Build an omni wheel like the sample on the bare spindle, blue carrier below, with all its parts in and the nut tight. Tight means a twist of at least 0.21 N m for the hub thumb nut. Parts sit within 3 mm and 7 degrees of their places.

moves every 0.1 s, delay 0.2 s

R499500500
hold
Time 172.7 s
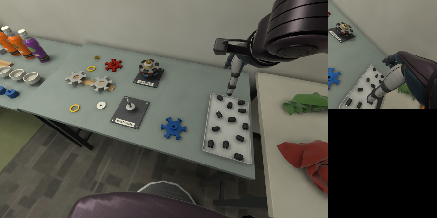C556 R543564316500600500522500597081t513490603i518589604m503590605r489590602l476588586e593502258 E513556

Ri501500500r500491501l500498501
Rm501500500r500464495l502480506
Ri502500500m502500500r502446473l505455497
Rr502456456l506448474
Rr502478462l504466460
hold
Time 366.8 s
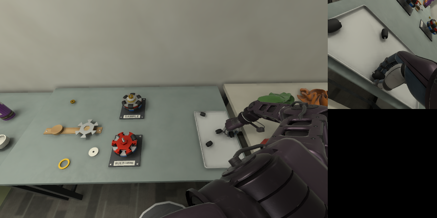C550 R591668345525597499403525503021t513521605i521554606m505554605r492533555l482533550e592575299 E469550

Rt502518495i499493497m500495497
Rt502516496r500500497l500500498
Rt502516496i499492498m500493498l501500498
Rr500500498
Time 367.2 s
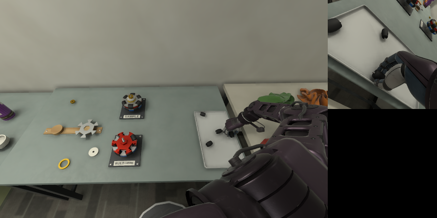C550 R592668345525597499403525503019t513523604i520554605m505554605r492533553l482533549e592575299 E469550

Ri498491498r500500498l500500498
Rr500500498l500500498
hold
R499497499r499500498l500500498
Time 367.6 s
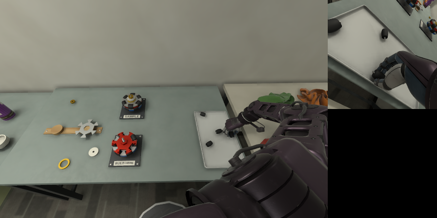C550 R592668345525597499403525503018t513523605i520554606m506554605r492533551l483533546e592575299 E469550

R499492499
R499487499
R499485499
R499487499m499493497r500501499l500501499
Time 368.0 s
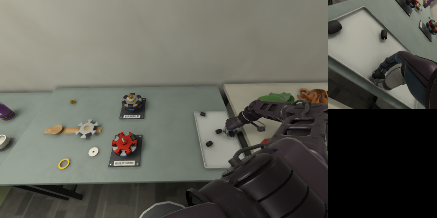C550 R591666344526597499403526503018t513523605i520554606m506554605r492533549l482533544e592574299 E469550

R499493499
hold
hold
hold
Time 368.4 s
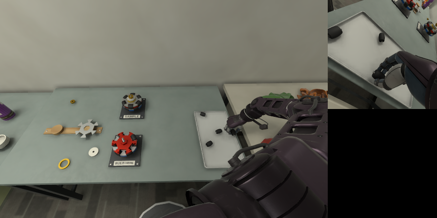C550 R592662344526597499403526503018t513523605i520554606m505554605r492534548l482534544e594569299 E469550

Rr500501499l500501499
hold
hold
hold
Rr500501500
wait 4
R491495509501503499500
R482491519501506499500
R470489527501508499500
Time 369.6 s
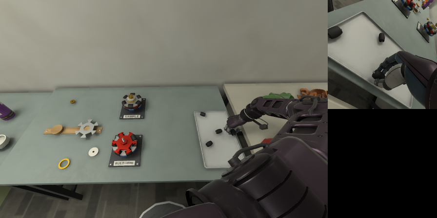C550 R590661346526597499404526505018t513523605i520554606m505554605r492536547l481535543e594569299 E469550

R461488532501509500500
R456489533502511500500
R453491532502513499500e484509515
R453491528502514498500e484507515
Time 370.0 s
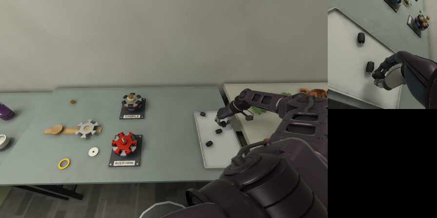C550 R576657358526596497405526518018t513523605i520554606m505554605r492536547l481535543e590572303 E469550

R450490525502514499500e483506515
R449491521502515499500
R447491519502517498500
R446492515502518498500
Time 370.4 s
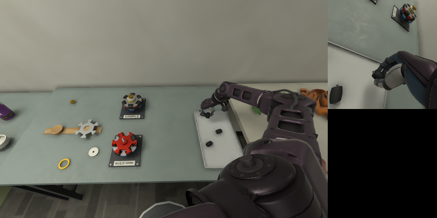C550 R558654368527596494410528535018t513523605i520554606m505554605r492536547l481535543e584574308 E469550

R446493511502518498500
R444493508502518498500
R443492505502519498500t501515495
R443492501502519498500
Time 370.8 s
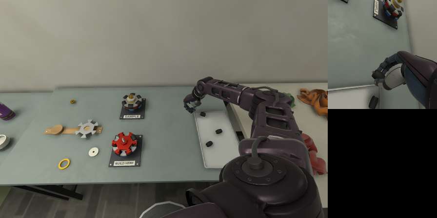C550 R535651374528595489423529557018t513523605i520554606m505554605r492536547l481535543e576578314 E469550

R444493497502519498500
R445493493501519497500
R445493489501519497500
R445494485501519498500
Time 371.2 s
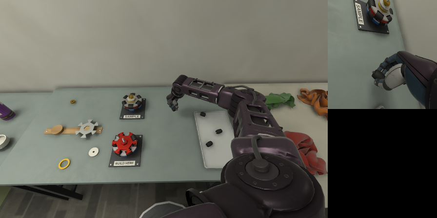C550 R512648374528595484443530576018t513523604i520554606m505554605r492536547l481535543e563581320 E469550

R446495482500518498500e459502510
R446496478500517498500e456493512
R449496475500516497500e456488510
R452497470500516498500e457487507
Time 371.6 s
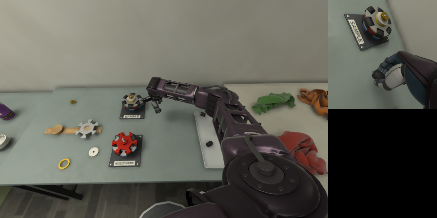C550 R489646368526594477466531589018t512523604i520554606m505554605r492536547l481535543e546584324 E469550

R456499467500515498500e458488504
R457501464499513498500e457488501
R458503464499512498500e454487498
R463505466500511499500e457485496
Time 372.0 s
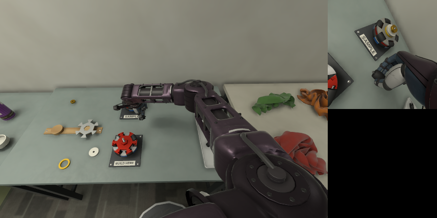C550 R469646355523593471488532594018t512523604i520554606m505554605r492536547l481535543e528579327 E469550

R468507469500510499500e461488493
R479509477499508499500e471494492
R488510485499505500500e480497494
R495506493500503500500
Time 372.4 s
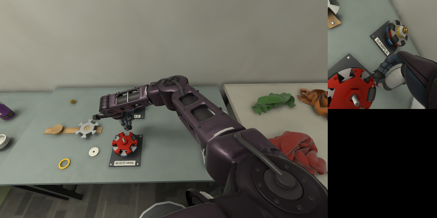C550 R454648341521592467503533594018t512523604i520554606m505554605r492536547l481535543e510574325 E469550

R499502497
hold
hold
hold
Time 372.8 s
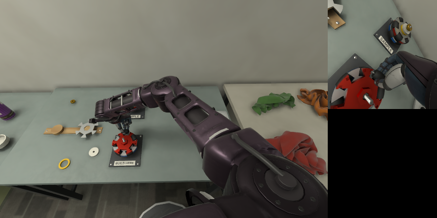C550 R452651339519592466507533594018t512523604i520554606m505554605r492536547l481535543e504573323 E469550

hold
R500499498
hold
R500499498
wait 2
R500500499500500501500
R500501499e501496501
R500502499500500501500e499495501
